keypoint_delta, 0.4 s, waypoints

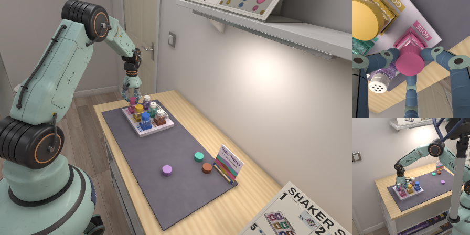R -185 575 906, 0 100 0, -75 0 66, 36, tips 0 -28 146, 21 12 146, -22 13 146. Base. Camera 685, 6 60 80, 99 -10 0

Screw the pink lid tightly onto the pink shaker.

R502502501456500497543500504t500516493i481489490m519488490 B500500500
